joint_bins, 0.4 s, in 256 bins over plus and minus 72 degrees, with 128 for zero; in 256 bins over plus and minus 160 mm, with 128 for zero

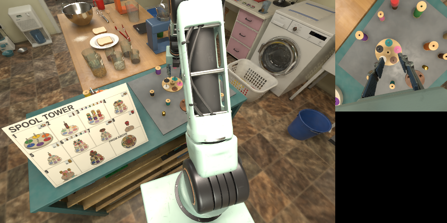R joints 4 39 -10 95 7 31 4, 618 -130 121, 25 -9 -96, -34 -94 0, 50. Torso joints 430. Base. Head -18 54. Camera -11 113 697, 56 -18 -81, -30 -95 0

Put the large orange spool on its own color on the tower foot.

151 128 135 131 131 124 107 92 128 128 128 128 128 128
